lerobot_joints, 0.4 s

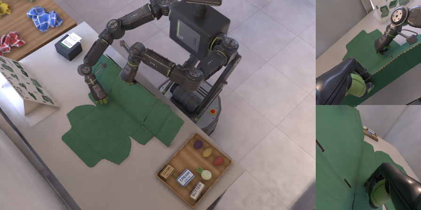R joints 73 27 -82 43 127 -68 -74, 592 -144 795, -9 19 -98, 21 96 17, 0, tips 21 44 80, 17 47 124, 6 44 74, -10 40 66, -22 39 59. L joints 103 9 -87 84 85 -89 75, 472 -53 996, -32 -2 -95, -95 3 32, 0, tips 16 -34 123, 21 -46 124, 6 -46 124, -13 -45 121, -27 -49 110. Torso joints 351. Base. Camera 1107 772 2506, -36 -35 -87, -71 70 1
{"right_j1.pos": 72.9, "right_j2.pos": 26.6, "right_j3.pos": -81.8, "right_j4.pos": 42.7, "right_j5.pos": 127.2, "right_j6.pos": -67.8, "right_j7.pos": -74.2, "right_grip.pos": 0, "right_thumb_x.pos": 21.0, "right_thumb_y.pos": 44.1, "right_thumb_z.pos": 80.2, "right_index_x.pos": 17.3, "right_index_y.pos": 47.2, "right_index_z.pos": 124.3, "right_middle_x.pos": 6.1, "right_middle_y.pos": 43.7, "right_middle_z.pos": 74.4, "right_ring_x.pos": -10.0, "right_ring_y.pos": 39.7, "right_ring_z.pos": 66.4, "right_little_x.pos": -22.1, "right_little_y.pos": 39.1, "right_little_z.pos": 59.3, "left_j1.pos": 103.0, "left_j2.pos": 8.8, "left_j3.pos": -87.4, "left_j4.pos": 84.3, "left_j5.pos": 85.0, "left_j6.pos": -89.5, "left_j7.pos": 74.7, "left_grip.pos": 0, "left_thumb_x.pos": 15.7, "left_thumb_y.pos": -34.0, "left_thumb_z.pos": 123.0, "left_index_x.pos": 20.8, "left_index_y.pos": -46.0, "left_index_z.pos": 124.1, "left_middle_x.pos": 5.6, "left_middle_y.pos": -45.7, "left_middle_z.pos": 123.7, "left_ring_x.pos": -12.6, "left_ring_y.pos": -45.3, "left_ring_z.pos": 121.5, "left_little_x.pos": -27.2, "left_little_y.pos": -48.8, "left_little_z.pos": 109.7, "t1.pos": 351.5, "forward.pos": 0.0, "left.pos": 0.0, "turn_left.pos": 0.0}

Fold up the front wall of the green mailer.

{"right_j1.pos": 72.2, "right_j2.pos": 26.0, "right_j3.pos": -82.0, "right_j4.pos": 41.8, "right_j5.pos": 127.0, "right_j6.pos": -67.6, "right_j7.pos": -74.8, "right_grip.pos": 0, "right_thumb_x.pos": 20.5, "right_thumb_y.pos": 43.7, "right_thumb_z.pos": 80.3, "right_index_x.pos": 15.4, "right_index_y.pos": 57.4, "right_index_z.pos": 127.0, "right_middle_x.pos": 5.9, "right_middle_y.pos": 43.2, "right_middle_z.pos": 74.6, "right_ring_x.pos": -10.0, "right_ring_y.pos": 39.7, "right_ring_z.pos": 66.3, "right_little_x.pos": -22.1, "right_little_y.pos": 39.1, "right_little_z.pos": 59.2, "left_j1.pos": 103.0, "left_j2.pos": 8.5, "left_j3.pos": -87.4, "left_j4.pos": 84.1, "left_j5.pos": 84.7, "left_j6.pos": -89.6, "left_j7.pos": 74.9, "left_grip.pos": 0, "left_thumb_x.pos": 18.3, "left_thumb_y.pos": -62.3, "left_thumb_z.pos": 109.8, "left_index_x.pos": 18.4, "left_index_y.pos": -27.9, "left_index_z.pos": 114.1, "left_middle_x.pos": 4.8, "left_middle_y.pos": -36.6, "left_middle_z.pos": 117.8, "left_ring_x.pos": -11.8, "left_ring_y.pos": -42.4, "left_ring_z.pos": 120.1, "left_little_x.pos": -27.2, "left_little_y.pos": -48.8, "left_little_z.pos": 109.7, "t1.pos": 351.0, "forward.pos": 0.2, "left.pos": 0.0, "turn_left.pos": 0.0}
